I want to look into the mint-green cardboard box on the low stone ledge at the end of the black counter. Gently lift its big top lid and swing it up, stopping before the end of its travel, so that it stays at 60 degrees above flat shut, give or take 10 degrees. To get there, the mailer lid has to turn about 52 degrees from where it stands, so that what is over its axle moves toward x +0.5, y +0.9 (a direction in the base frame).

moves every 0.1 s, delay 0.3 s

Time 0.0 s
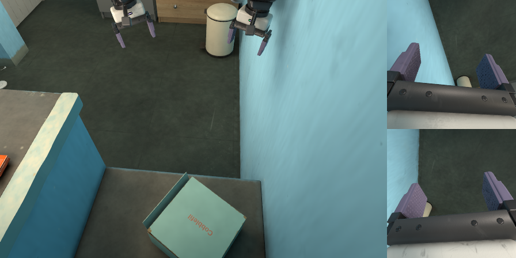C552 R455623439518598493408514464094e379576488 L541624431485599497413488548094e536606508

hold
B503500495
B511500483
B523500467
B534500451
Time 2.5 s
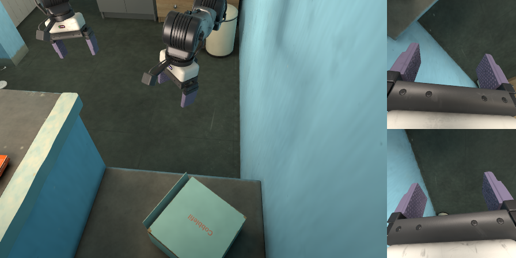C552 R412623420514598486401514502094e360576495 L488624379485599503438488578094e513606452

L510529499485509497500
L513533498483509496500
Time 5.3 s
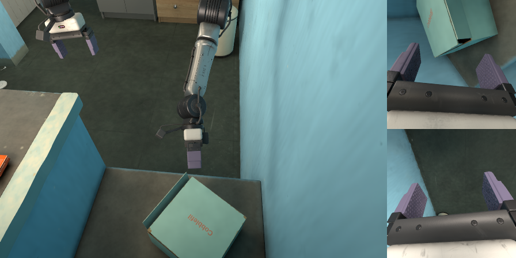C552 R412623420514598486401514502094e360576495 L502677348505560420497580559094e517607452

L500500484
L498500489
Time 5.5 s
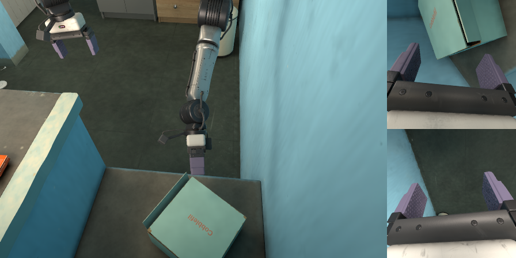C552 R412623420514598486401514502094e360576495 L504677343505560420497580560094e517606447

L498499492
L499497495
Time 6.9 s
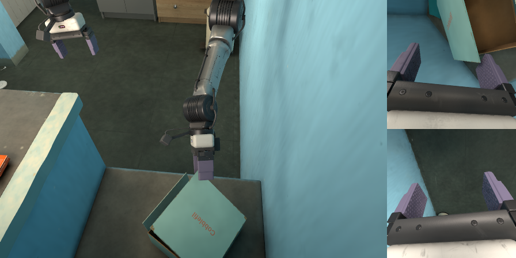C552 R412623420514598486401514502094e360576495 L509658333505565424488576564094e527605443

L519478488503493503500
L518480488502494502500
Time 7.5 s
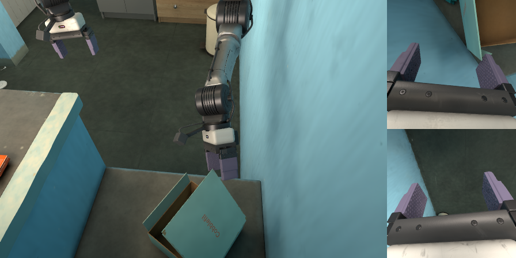C552 R412623420514598486401514502094e360576495 L520644326512570429474571566094e532603438

L507496495
L504498497
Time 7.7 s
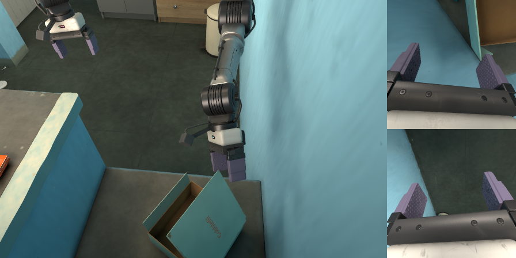C552 R412623420514598486401514502094e360576495 L523641324512571431472569566094e533603435

L501499499
hold
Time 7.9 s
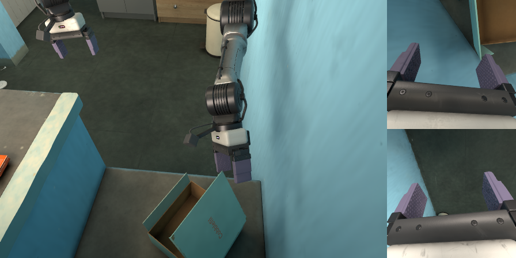C552 R412623420514598486401514502094e360576495 L525641323512571431471569566094e534602434

hold
L499499505
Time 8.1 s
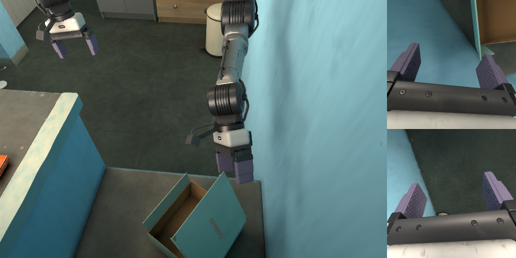C552 R412623420514598486401514502094e360576495 L525640323512571431471569566094e534602434

L497497510
L494496517e503505514
L492496521
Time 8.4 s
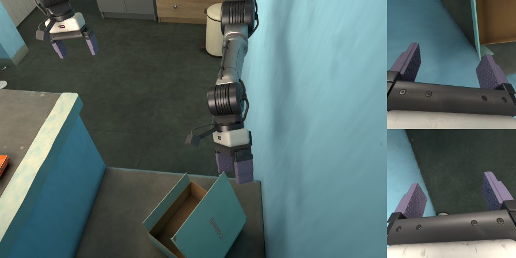C552 R412623420514598486401514502094e360576495 L525640323512571431471569566094e534602435

L489496526
L485498529
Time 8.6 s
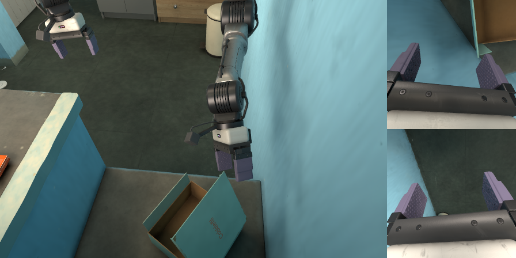C552 R412623420514598486401514502094e360576495 L524639325512571431471569566094e534603438

L483500528
L485500524
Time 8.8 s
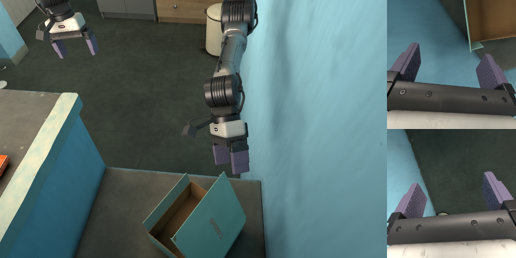C552 R412623420514598486401514502094e360576495 L522638330512571431471569566094e534605443

L489500516
L493501510e499502508
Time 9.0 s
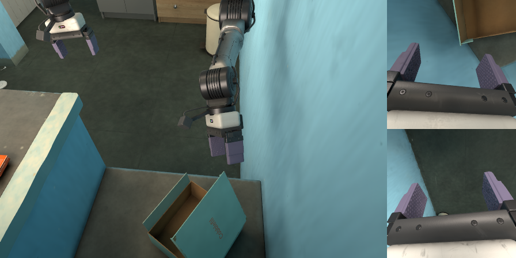C552 R412623420514598486401514502094e360576495 L519638337512571431471569566094e532607449

hold
L500500501
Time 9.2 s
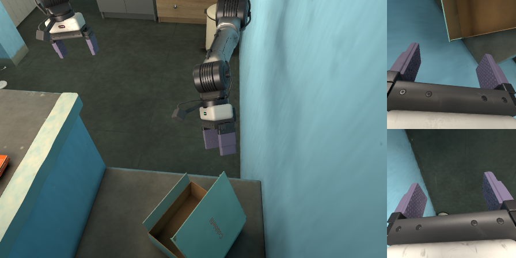C552 R412623420514598486401514502094e360576495 L516638342512571431471569566094e531608452

hold
hold
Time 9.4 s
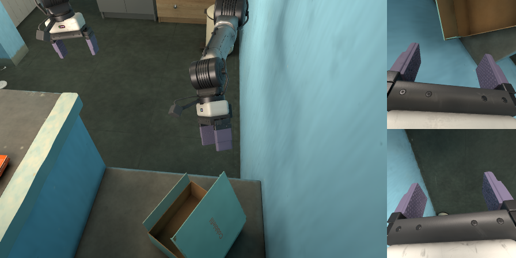C552 R412623420514598486401514502094e360576495 L514638343512571431471569566094e531608453

hold
hold
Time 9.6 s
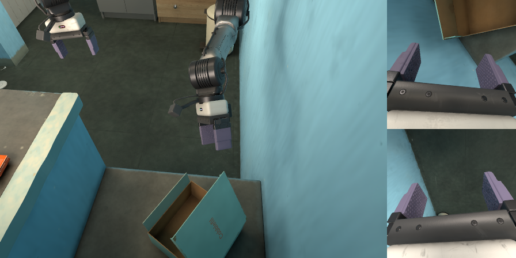C552 R412623420514598486401514502094e360576495 L515638343512571431471569566094e531608453

hold
hold
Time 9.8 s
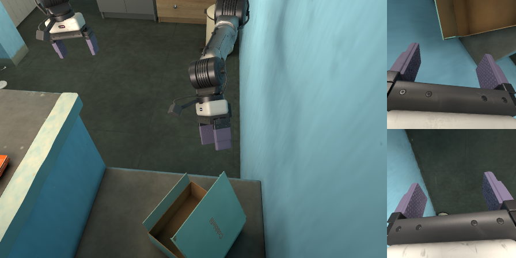C552 R412623420514598486401514502094e360576495 L514638343512571431471569566094e531608453

hold
hold
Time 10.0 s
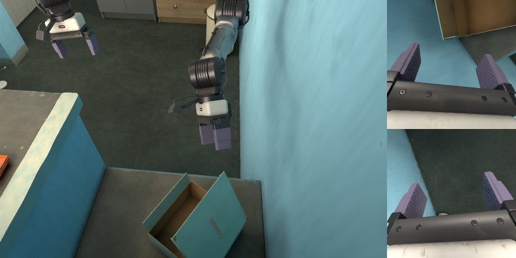C552 R412623420514598486401514502094e360576495 L515638343512571431471569566094e531608453

hold
hold
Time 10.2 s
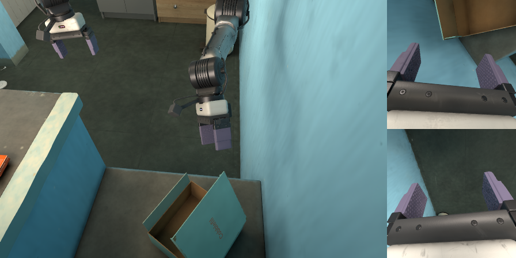C552 R412623420514598486401514502094e360576495 L514638343512571431471569566094e531608453

done
